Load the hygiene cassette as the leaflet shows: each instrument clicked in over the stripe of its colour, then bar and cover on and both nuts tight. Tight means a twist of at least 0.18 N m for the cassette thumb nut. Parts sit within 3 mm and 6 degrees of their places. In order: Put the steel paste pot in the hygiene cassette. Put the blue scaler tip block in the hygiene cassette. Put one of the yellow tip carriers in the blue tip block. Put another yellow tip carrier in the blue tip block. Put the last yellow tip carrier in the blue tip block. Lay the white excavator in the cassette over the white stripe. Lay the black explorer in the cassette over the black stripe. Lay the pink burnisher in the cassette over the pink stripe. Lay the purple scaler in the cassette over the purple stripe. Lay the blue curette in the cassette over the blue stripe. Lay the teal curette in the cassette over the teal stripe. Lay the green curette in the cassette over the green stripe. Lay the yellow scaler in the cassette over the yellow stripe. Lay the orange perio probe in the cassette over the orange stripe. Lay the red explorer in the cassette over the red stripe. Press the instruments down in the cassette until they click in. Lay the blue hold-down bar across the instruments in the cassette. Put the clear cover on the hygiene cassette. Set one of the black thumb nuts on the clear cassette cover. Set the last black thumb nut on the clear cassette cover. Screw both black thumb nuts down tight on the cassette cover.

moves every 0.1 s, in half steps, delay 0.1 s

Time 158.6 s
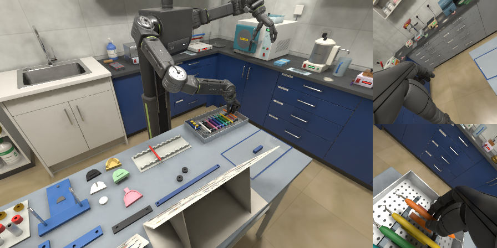C537 R569649481488599492582514555005t513530604i520548606m506548605r492536547l482535543e490580445 L603551505500600500420500559081t513510603i518411604m503410605r489410602l476412586e586521594

R495500498
hold
hold
hold
R498504501500502500500
R498512501500504500500
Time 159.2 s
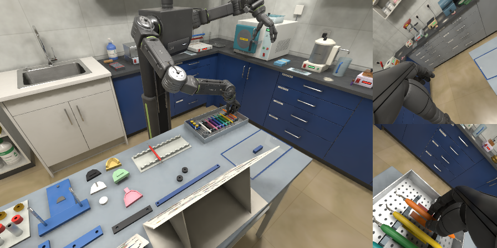C537 R569649481488599492582514555005t513530604i520548606m506548605r492536547l482535543e490580444 L603551505500600500420500559081t513510603i518411604m503410605r489410602l476412586e586521594

R498520501
R498526501
R498526501500502500500
R498524501
R497520499
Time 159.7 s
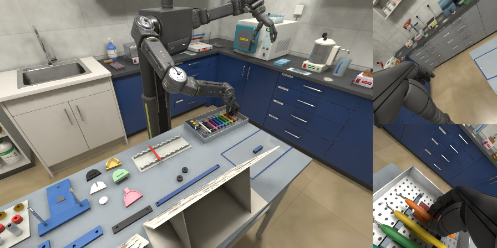C537 R569654481488599493583514553005t513530604i520548606m506548605r492536547l482535543e490583447 L603551505500600500420500559081t513510603i518411604m503410605r489410602l476412586e586521594

R497514499
R497508499
hold
hold
Rt501513496i498493497m499495499
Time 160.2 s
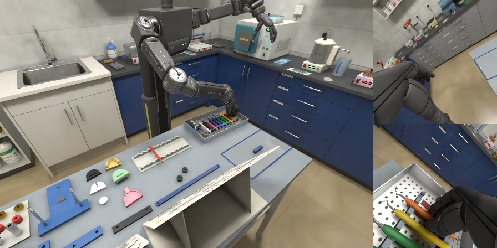C537 R569656481488599493583514553005t513530604i520547606m506548605r492536547l482535543e490583447 L602551505500600500420500559081t513510603i518411604m503410605r489410602l476412586e586521594

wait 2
Rt501507498i500496499m500498499
R497500499t501500500i501500500m501500499
Rt500499500i500501500m500501499
R497498499t500498500i500502500m500502500
R498494501t500498500i500502500m500502500
R498492501t500498500i500502500m500503500
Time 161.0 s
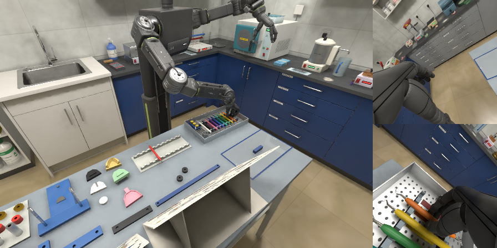C537 R569656481488599493583514553009t513528605i520549605m505550605r492536547l482535543e490583447 L603551504500600500420500559081t513510603i518411604m503410605r489410602l476412586e586521594

R498486501t500497500i500502500m500502500
R496476500m500501500
R492454497
R483438490t500500499i500501500r500500501l500499502e486470464
R457434473t500501500i500501500r500498505l500499504
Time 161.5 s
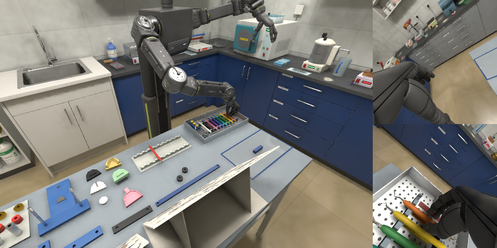C537 R569651480488599493584514553014t513525604i520551605m505552605r492536547l482535543e490582446 L603551505500600500420500559081t513510603i518411604m503410605r489410602l476412586e586521594

R428444451500498500500r500499504
R396462428
R373474412502498499500m500501500r500498503l501499503
R362484406502498499500r500498503
R357490404e360460442
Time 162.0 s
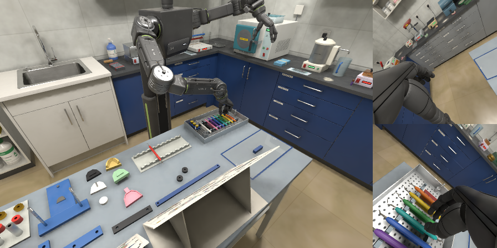C537 R554642469489599492583513554013t513526604i520552605m505552605r492534552l482533548e476576434 L603551505500600500420500559081t513510603i518411604m503410605r489410602l476412586e586521594

R356494407502496499500r500500502l500500501e361454452
R353496406l500500501e359448464
R354498407
R353500406501498502500r500501501l500500501
R352500404501498502500
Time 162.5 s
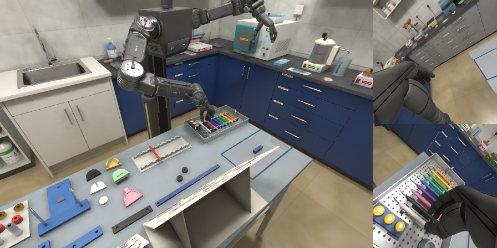C537 R526641451490599493582512556013t513526604i520552605m505553605r492533555l482533550e448568424 L602551504500600500420500559081t513510603i518411604m503410605r489410602l476412586e586521594

R353500401
R353500401500498500500
R355498400500498500500
R354498398500496500500
R353496397
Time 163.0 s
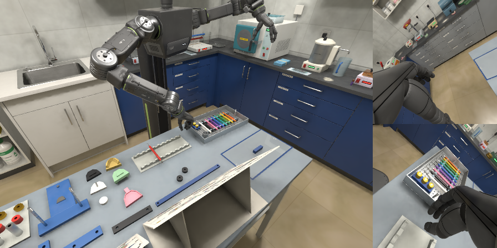C537 R498642432491599493582512557013t513526605i520552605m505553605r492534556l482533550e425557425 L602551504500600500420500559081t513510603i518411604m503410605r489410602l476412586e586521594

R355494400502496499500
R359494405
R372504414
R393516427499498498500
R425528450
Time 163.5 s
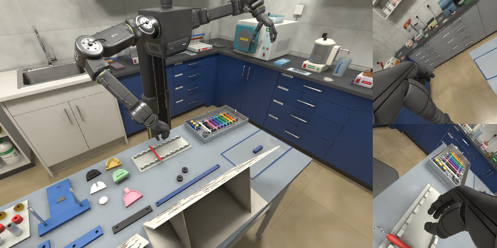C537 R471642413491599494581510558014t513526605i520552605m505553605r492534556l482533550e412547429 L602551504500600500420500559081t513510603i518411604m503410605r489410602l476412586e586521594

R456532469
R478524486
hold
hold
hold
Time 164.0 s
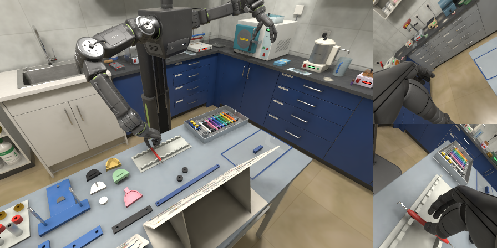C537 R464647407492599494580510559013t513526605i520552605m505553605r492534556l482533550e412548429 L602551504500600500420500559081t513510603i518411604m503410605r489410602l476412586e586521593

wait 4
R502498504
hold
R502498504
R502498504
hold
hold
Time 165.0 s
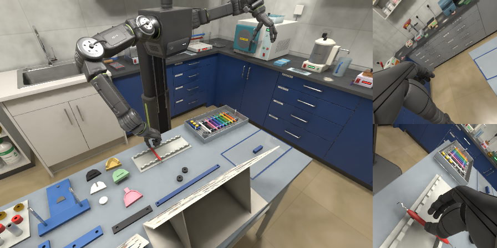C537 R464646408492599494580510559013t513526605i520552605m505553605r492534556l482533550e412549429 L602551504500600500420500559081t513510603i518411604m503410605r489410602l476412586e586521593

hold
R497506503
R496514502500502500500
R495530504
R497542503
R497542503
R497532503
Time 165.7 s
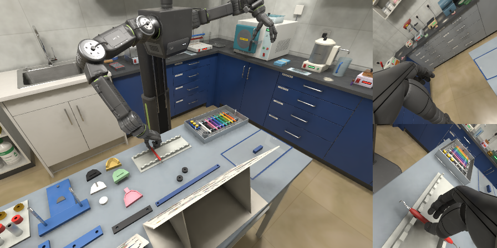C537 R464650408492599494581510558013t513526605i520552605m505553605r492534556l482533550e413551429 L602551504500600500420500559081t513510603i518411604m503410605r489410602l476412586e586521593

R499518503
hold
hold
hold
hold
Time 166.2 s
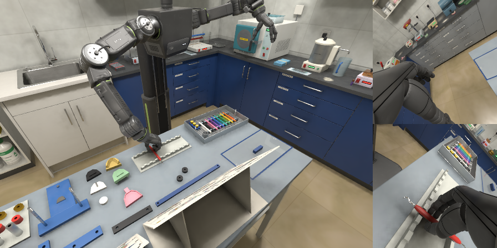C537 R464655408492599494581510558013t513526605i520552605m505553605r492534556l482533550e415554429 L602551504500600500420500559081t513510603i518411604m503410605r489410602l476412586e586521594

Rt500505500i500495500m500496501
hold
Rt500505500i500494500m500495500
Rt500500499i500499500m500494500
R499494503t500505499i500497499m500498499
R499486503t501511497i499495498m499497498r500500498l500500498
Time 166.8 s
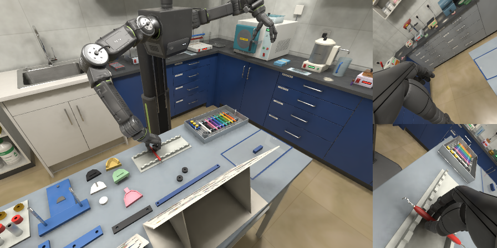C537 R464655408492599494581510558008t513528605i520548606m506548606r492534556l482533550e415554429 L602551504500600500420500559081t513510603i518411604m503410605r489410602l476412586e586521593

R500470504t501516494i499493497m499495496l501500498
R503450507r500500497
R519438518t502515495i498492497m500493497l501501498
R544438535t502514495r500500498
R573450557r500500498l500500498
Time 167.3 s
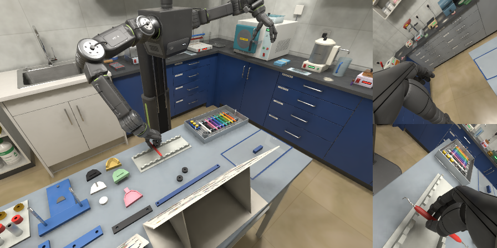C537 R465647409492599494581510558005t512531604i520548605m505549605r492534553l483533547e412550429 L602551504500600500420500559081t513510603i518411604m503410605r489410602l476412586e586521593

R600466578500502500500r500500498l500500498
R618478594
R627484603500502500500r500500498l500500498e545532482
R631488608e560538478
R635492606498502501500
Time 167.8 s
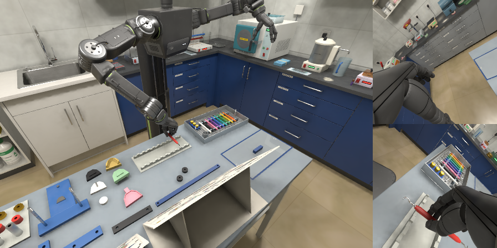C537 R485642424491599494581511558005t512530604i520548605m506548605r492534550l482533545e415550428 L602551504500600500420500559081t513510603i518411604m503410605r489410602l476412586e586521593

R637494606r500501498l500501499
R636496604
R633498603
R634500600500502500500
R637500601r499501499l500501499
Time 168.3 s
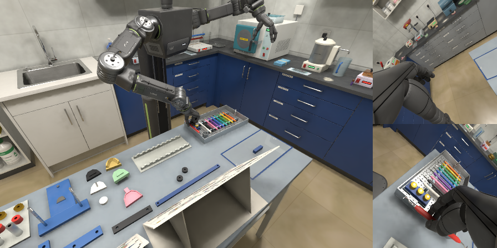C537 R511642444490599493581512557005t512531604i520548605m506548605r492535548l482534543e431560424 L602551504500600500420500559081t513510603i518411604m503410605r489410602l476412586e586521593

R638500603e636556510
R637500606497502499500
R635498606497502499500
R637496606
R636494604
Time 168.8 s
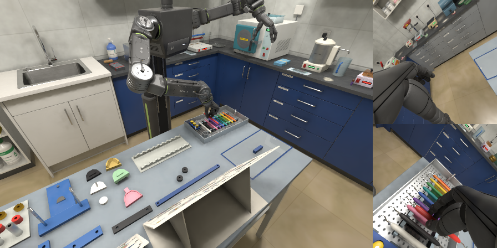C537 R538642463489599493582513556005t512531604i520547605m506548605r491535547l482535543e457571426 L603551504500600500420500559081t513510603i518411604m503410605r489410602l476412586e586521594

R636496604500502500500
R634498600
R622510592500502500500
R602524577e606516580
R571536556499502498500
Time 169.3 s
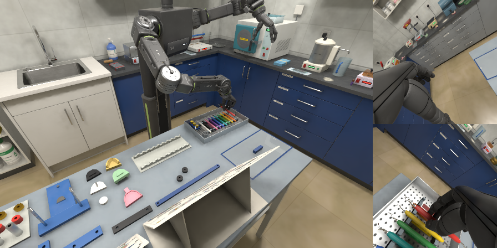C537 R564643483488599493582514555005t512531604i520547605m506548605r491535547l482535543e484578439 L603551504500600500420500559081t513510603i518411604m503410605r489410602l476412586e586521594

R541540532
R515534515
R502522504
hold
hold
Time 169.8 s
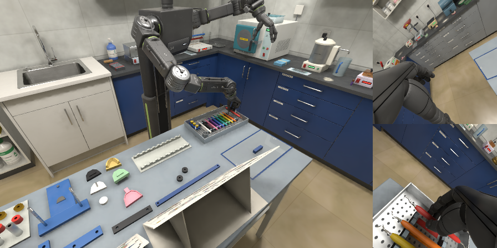C537 R572649488488599493582514555005t512531604i520547605m506548605r491535547l482535543e493581448 L603551505500600500420500559081t513510603i518411604m503410605r489410602l476412586e586521594

hold
hold
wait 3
R495498498
hold
hold
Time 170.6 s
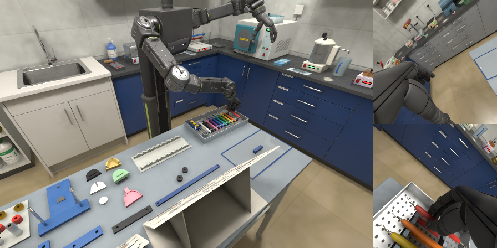C537 R571649488489599492582514555005t512531604i520547605m506548605r491535547l482535543e493581448 L603551505500600500420500559081t513510603i518411604m503410605r489410602l476412586e586521594

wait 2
R497508499498502501500
R497518499
R497528499497502499500
R498532501
R498530501
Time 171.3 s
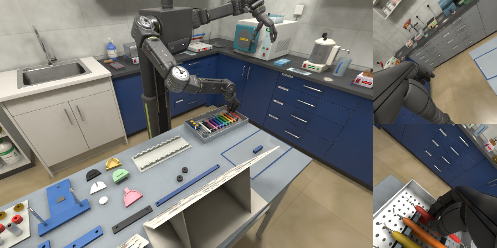C537 R571652488488599492583514554005t512531604i520547605m506548605r491535547l482535543e493582449 L603551505500600500420500559081t513510603i518411604m503410605r489410602l476412586e586521594

R498524501t503514495r500501500
R497516499
hold
hold
hold
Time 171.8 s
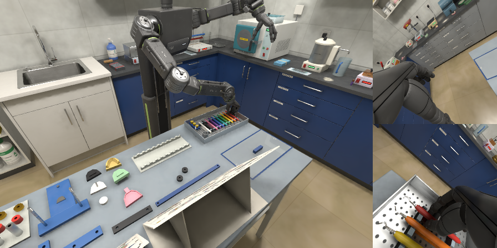C537 R571655488490599492583513554005t513531604i520547605m506548605r491536547l482535543e493584451 L602551505500600500420500559081t513510603i518411604m503410605r489410602l476412586e586521594

R498504501
R498500501
R496498502
hold
R496502502
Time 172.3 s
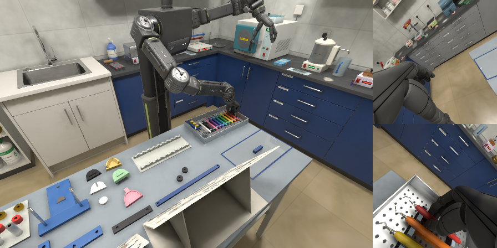C537 R571655488490599492583513554004t513531604i520547605m506548606r491536547l482535543e493584450 L602551504500600500420500559081t513510603i518411604m503410605r489410602l476412586e586521593

R496506502
hold
hold
hold
hold
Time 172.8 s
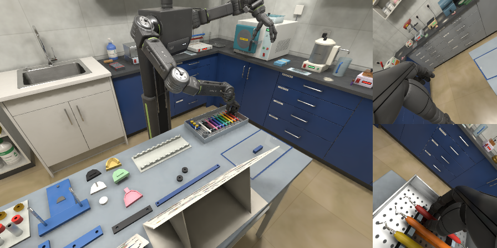C537 R571655488490599492583513554004t513531604i520547605m506548606r491536547l482535543e493584451 L602551504500600500420500559081t513510603i518411604m503410605r489410602l476412586e586521594

Rt501507498i500496499m500497498
R498504501t500501500i500500501m500499500
R498502501t500499500i500501500m500501500
Rt500498500i499501500m500502500
R499500503499500503500t500498499i500502499m500503499
R499498503t500497500i500503500m500504500
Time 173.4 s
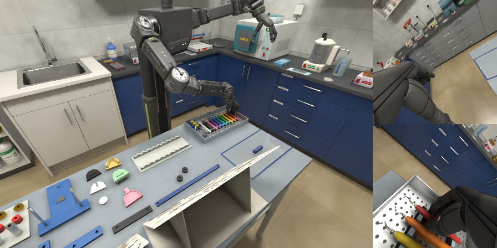C537 R571655488490599492583513554007t513529604i520549606m506548606r491536547l482535543e493584451 L602551504500600500420500559081t513510603i518411604m503410605r489410602l476412586e586521594

R499494503t500496500m500505500
R499486503i500502500m500506501
R494476501502500499500t501495501m500507501
R488470497505498496500m500507501
R482472495508498492500
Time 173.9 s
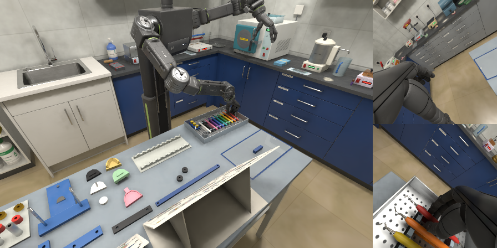C537 R571653488490599492583513554014t513526604i520552606m505553606r491536547l482535543e492583449 L603551505500600500420500559081t513510603i518411604m503410605r489410602l476412586e586521594

R479478492509498490500t500499500m500499500
Rt499502500r500500501l500500501
Rr500500503l501497503
R496496500r500499504l500499504
Rr500497504l501498504
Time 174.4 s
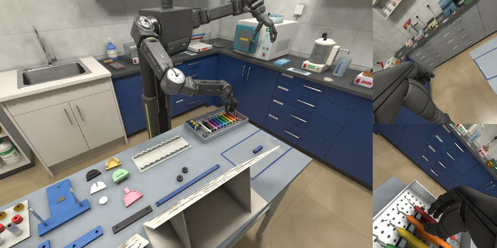C537 R569650487494600496583507555015t513526605i520552606m505553606r491536548l482534544e488583446 L602551504500600500420500559081t513510603i518411604m503410605r489410602l476412586e586521594

Rr500498505l500500504
hold
R496500500
R496512500r500500502l500500501
R494524501503500497500r500500501
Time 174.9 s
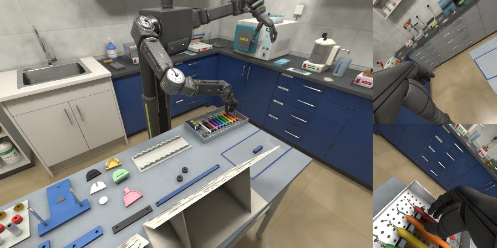C537 R569650487494600496583507555014t513526605i520552606m505553606r492534554l482533549e488583445 L603551505500600500420500559081t513510603i518411604m503410605r489410602l476412586e586521594

R493524499507500490500
R493516499512500482500
R489510496514500478500
R489508496516500477500m500501501
R492500497
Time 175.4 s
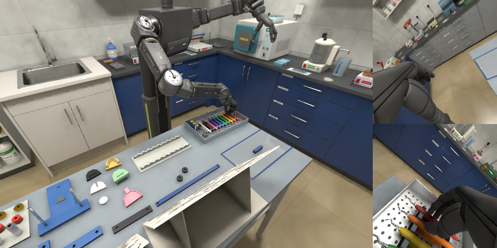C537 R569652487502600501583498555013t512527604i520552606m505552605r492534555l482533550e484586445 L602551505500600500420500559081t513510603i518411604m503410605r489410602l476412586e586521594

R495492498506500493500
R491488491497500503500t500497501
R483488481490500513500
R465490461487500519500t500499500e499472474
R452498447486500522500
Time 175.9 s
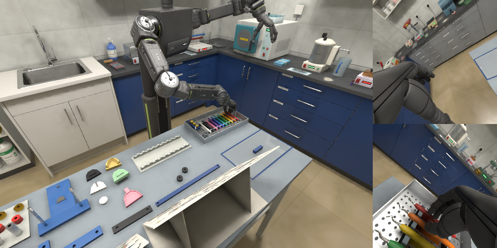C537 R568651485505600504583493555014t512526605i520552606m505553606r492534555l482533550e481586443 L603551504500600500420500559081t513510603i518411604m503410605r489410602l476412586e586521594

R457508451488500516500
R471518469495500509500
R485518485503500497500
R491512495510500487500
R491510495513500479500
